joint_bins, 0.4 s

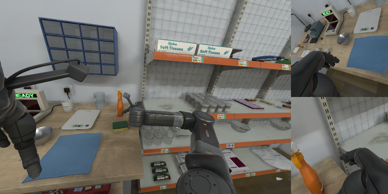R joints 64 82 -55 128 17 -95 147, 488 -480 133, 83 -15 -54, -6 -98 17, 96, tips 15 -12 123, 21 106 124, 4 106 125, -13 107 122, -28 104 102. L joints 129 9 -74 104 -91 106 -86, 365 -57 254, 0 0 -100, -100 0 0, 96, tips 15 12 123, 21 -106 124, 4 -106 125, -13 -107 122, -28 -104 102. Torso joints 229. Camera 101 -78 453, 52 -76 -39, -80 -59 8

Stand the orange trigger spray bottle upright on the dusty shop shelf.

130 83 117 100 100 85 171 255 128 128 128 128 128 128 128 128 128 128 128 128 128 128 128 128 128 128 128 128 128 128 255 128 128 128 128 128 128 128 128 128 128 128 128 128 128 128 128
